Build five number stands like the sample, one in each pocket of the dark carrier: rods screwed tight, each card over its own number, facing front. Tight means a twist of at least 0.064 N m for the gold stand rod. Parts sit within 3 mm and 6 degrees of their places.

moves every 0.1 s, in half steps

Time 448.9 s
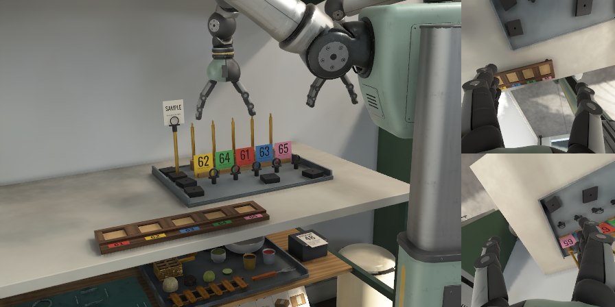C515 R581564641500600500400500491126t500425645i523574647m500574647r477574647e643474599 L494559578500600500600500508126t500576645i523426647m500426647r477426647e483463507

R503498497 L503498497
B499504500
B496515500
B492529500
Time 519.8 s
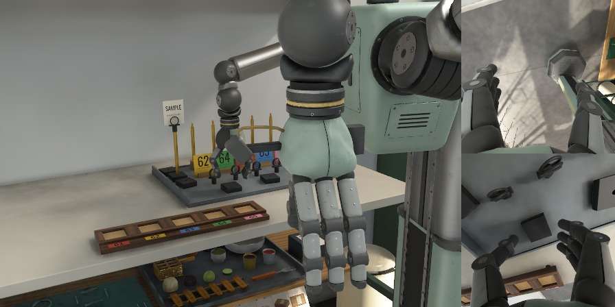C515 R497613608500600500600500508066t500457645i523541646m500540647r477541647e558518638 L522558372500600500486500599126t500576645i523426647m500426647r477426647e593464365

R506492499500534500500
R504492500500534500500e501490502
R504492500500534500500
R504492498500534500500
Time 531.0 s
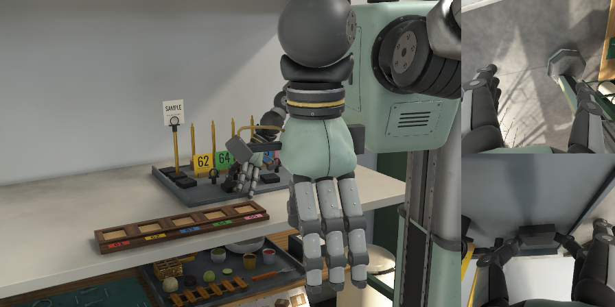C515 R497623609443578475541500409047t500467645i523589639m500532647r477590639e590511633 L522558372500600500486500599126t500576645i523426647m500426647r477426647e593463366

R502488499i500493504r500495503
R502490499i500493504r500494503
Ri500493503r500494503
R500494500
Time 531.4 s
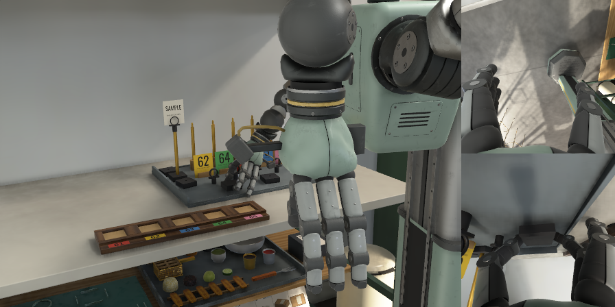C515 R497622608443578475541500409047t500467645i523581644m500532647r477583643e591511633 L522558372500600500486500599126t500576645i523426647m500426647r477426647e593463366

Ri500497501r500495502
hold
hold
hold
R502496499501500497500
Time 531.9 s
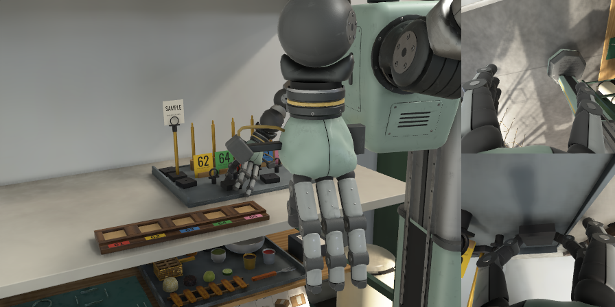C515 R497622608443578475541500409047t500467645i523578645m500532647r477579644e591511633 L522558372500600500486500599126t500576645i523426647m500426647r477426647e593463366

R502496499502500495500
R502496499502500495500
R502494499504500494500
R502492499505500491500
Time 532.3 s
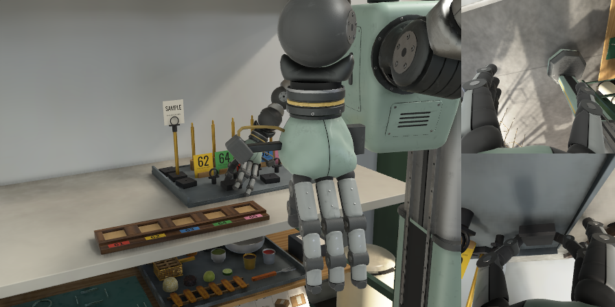C515 R497621609446581476541500409047t500467645i523578645m500532647r477579644e590510633 L522558372500600500486500599126t500576645i523426647m500426647r477426647e593463366

R501492497505500487500
R499492498506500484500
R500492500508500483500e483500505
R500492500508500483500
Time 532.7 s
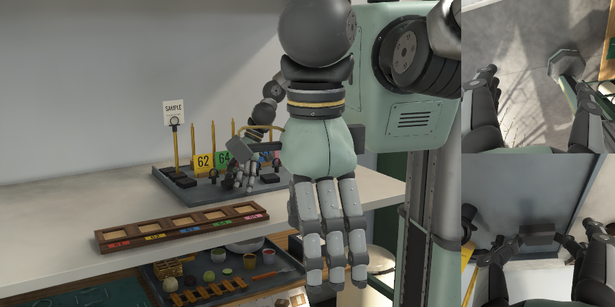C515 R497620608455587480541500409047t500467645i523578645m500532647r477579644e586509634 L522559372500600500486500599126t500576645i523426647m500426647r477426647e593463366

R499490498509500481500
R498490496511500480500
R498490496511500480500
R498494496508500479500
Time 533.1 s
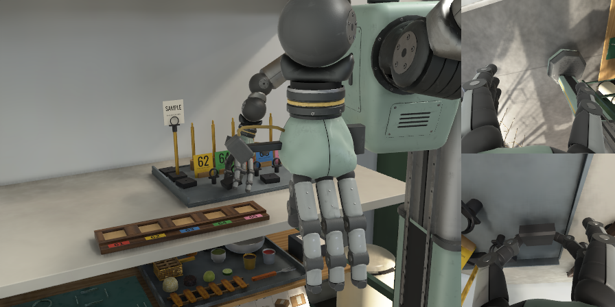C515 R496619608469594487541501409047t500467645i523578645m500532647r477579644e578508636 L522558372500600500486500599126t500576645i523426647m500426647r477426647e593463366

R499496498508500479500
R499496498510500478500
R498496496510500478500
R498496496511500480500
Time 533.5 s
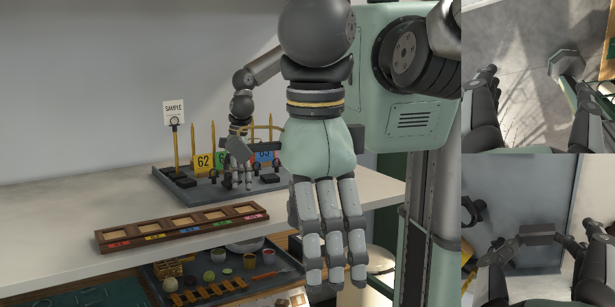C515 R496619608484598493541500409047t500467645i523578645m500532647r477579644e566510638 L522558372500600500486500599126t500576645i523426647m500426647r477426647e593463366

R499496498511500480500
R499496498510500478500
R499496498508500479500
R499498498508500479500
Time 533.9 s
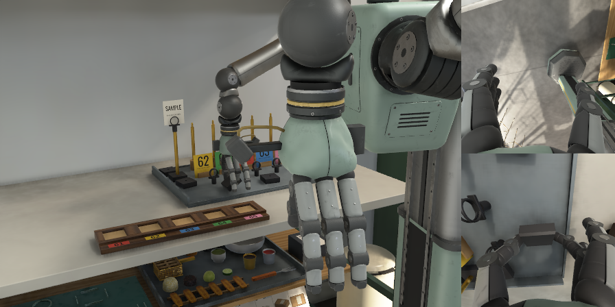C515 R496619608499600500541500409047t500467645i523578645m500532647r477579644e554513638 L522558372500600500486500599126t500576645i523426647m500426647r477426647e593463366

R499498498510500478500
R499496498511500480500
R498496496511500480500
R498498496509500481500
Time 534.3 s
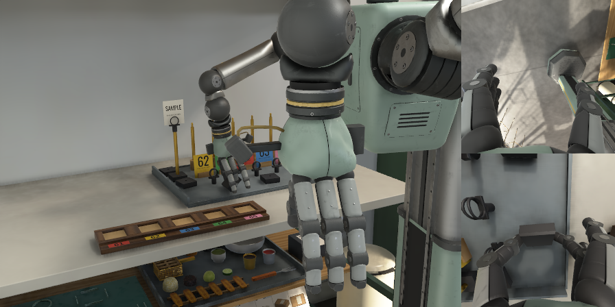C515 R495619608515599507541500409047t500467645i523578645m500532647r477579644e541517636 L522558372500600500486500599126t500576645i523426647m500426647r477426647e593463366

R499500494506500484500e449508488
R502498495504500489500e459490487 Le498506496
R501494502504500494500e467478490 Le500508496
R502492504506500493500
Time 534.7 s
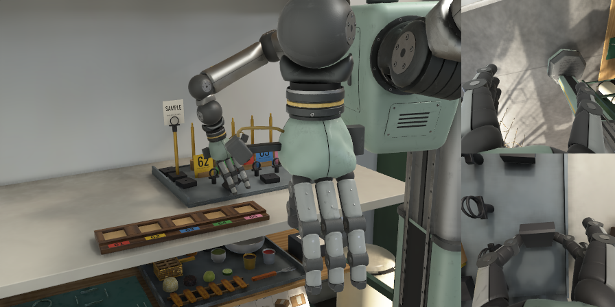C515 R495619607523597510541499409047t500467645i523578645m500532647r477579644e533517633 L522559372500600500486500599126t500576645i523426647m500426647r477426647e593464365

R500492504506500493500
R501496502503500492500
R501498497505500487500e457488482
R498498496508500483500e437478471
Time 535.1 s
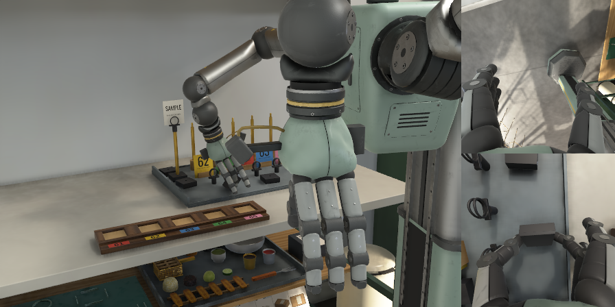C515 R496619608530594513541500409047t500467645i523578645m500532647r477579644e526515631 L522558372500600500486500599126t500576645i523426647m500426647r477426647e593464365

R497496497509500481500
R497496499511500480500e429480457
R499498498510500478500
R497496497509500481500e434488450
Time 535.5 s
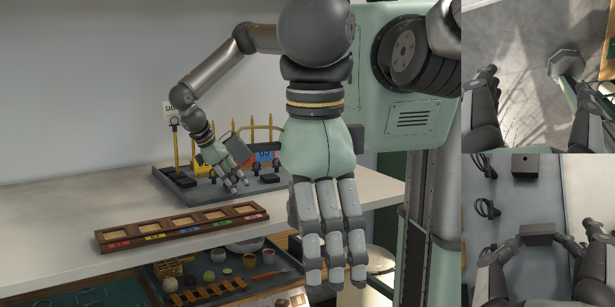C515 R495619608544588520541500409047t500467645i523578645m500532647r477579644e511511622 L522558372500600500486500599126t500576645i523426647m500426647r477426647e593463365

R501498497509500481500e437492447
R500496500511500480500
R500498500510500478500e440500443
R499500498509500481500e442502438
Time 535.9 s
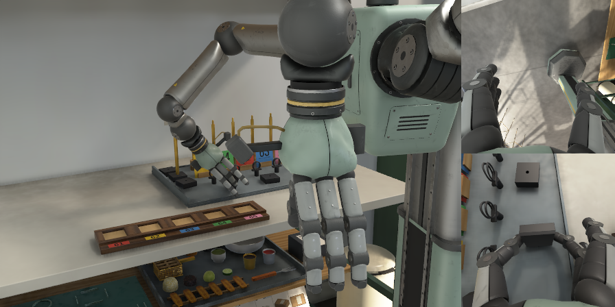C515 R495619608557578526541500409047t500467645i523578645m500532647r477579644e498510611 L522558372500600500486500599126t500576645i523426647m500426647r477426647e594464366

R498500496507500486500
R501500497504500489500
R504500498e483504477
R502500499501500497500
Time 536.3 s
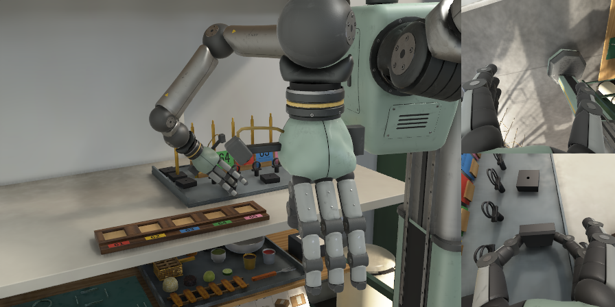C515 R494619607563572528541500409047t500467645i523578645m500532647r477579644e492511604 L522559372500600500486500599126t500576645i523426647m500426647r477426647e593464365

hold
R504500498
hold
R502502499
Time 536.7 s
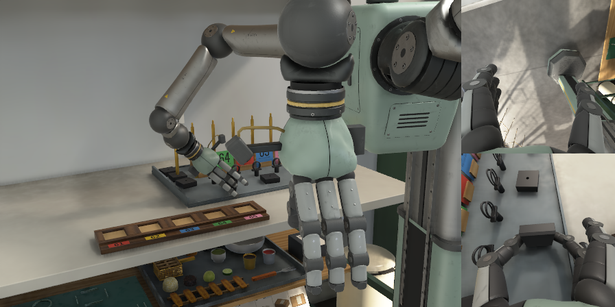C515 R495619607564572529541500409047t500467645i523578645m500532647r477579644e491511603 L522559372500600500486500599126t500576645i523426647m500426647r477426647e593464365

R502502499
hold
hold
Rt500510498m500484496r500499501
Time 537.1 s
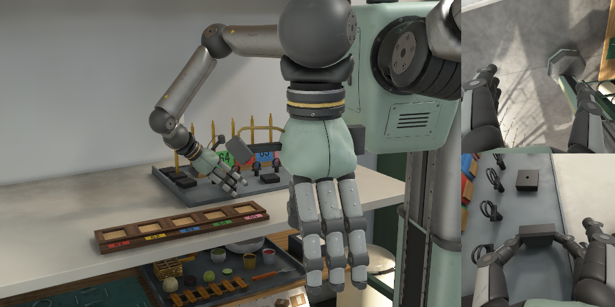C515 R494620607564572529541500409047t500467645i523578645m500531647r477579645e491511603 L522559372500600500486500599126t500576645i523426647m500426647r477426647e593464365

R503498501499500503500t500508498m500486496
R503500501496500506500m500487497
R502502499496500511500t500507499m500489498
R501502497495500513500
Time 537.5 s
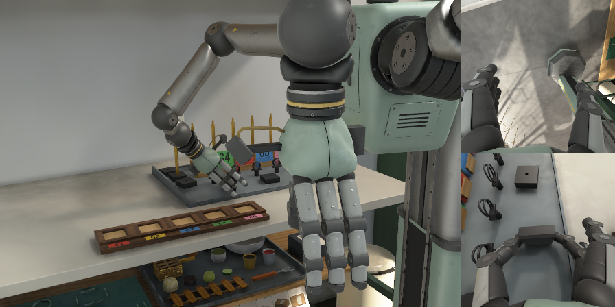C515 R494620606560576527541500409047t500467645i523578645m500531646r477578645e493510605 L522559372500600501486500599126t500576645i523426647m500426647r477426647e593464365

R501502497495500513500t500506499m500490498
R502502499494500511500
R499502498492500512500i500501500m500491498r500501499
R497504497494500511500r500502499
